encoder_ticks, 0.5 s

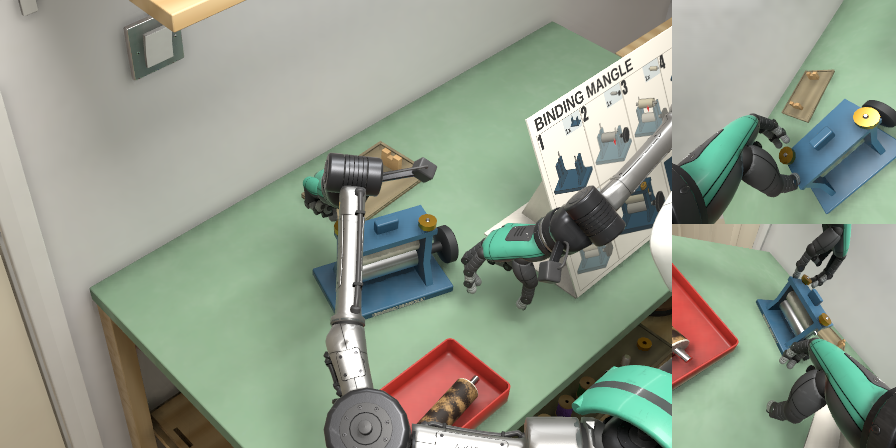R joints 129 32 -104 130 -113 71 -93, 434 18 883, 0 1 -100, 96 29 0, 60, tips 15 10 124, 24 84 126, 6 84 125, -10 40 66, -21 39 60. L joints 97 43 -62 90 74 -77 14, 637 141 952, 0 1 -100, -87 50 0, 47, tips 15 -14 125, 24 -77 125, 6 -77 125, -10 -41 66, -21 -39 60. Torso joints 141. Base. Camera -108 850 1967, 52 -49 -70, -68 -74 1
3516,2410,865,3522,761,2856,995,60,15,10,124,24,84,126,6,84,125,-10,40,66,-21,39,60,3150,2532,1346,3076,2889,1174,2207,47,15,-14,125,24,-77,125,6,-77,125,-10,-41,66,-21,-39,60,141,0,0,2048

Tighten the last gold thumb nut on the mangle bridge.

3523,2422,870,3537,768,2865,1000,68,15,6,124,24,89,126,6,88,125,-10,40,66,-21,39,60,3175,2522,1359,3058,2902,1146,2199,59,15,-8,125,24,-85,125,6,-85,125,-10,-41,66,-21,-40,59,141,0,0,2048
